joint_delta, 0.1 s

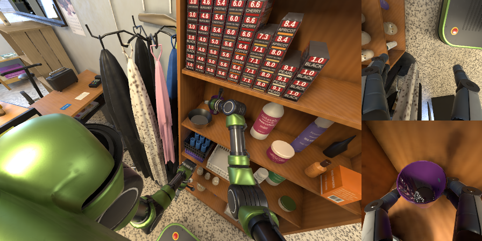R joints -33 45 75 32 -63 83, 742 241 1108, 79 27 -55, 33 -94 0, 63, tips 0 -39 145, 12 41 147, -12 41 147. L joints 0 -1 75 0 -114 0, 364 222 603, 0 0 -100, -100 0 0, 126, tips 0 75 145, 12 -74 147, -12 -74 147. Torso joints 590. Camera 100 49 1598, 58 41 -71, 58 -82 0

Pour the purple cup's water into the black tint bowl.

R500500500500500501486t500518497i500484498m500484498 L500500500500500500500
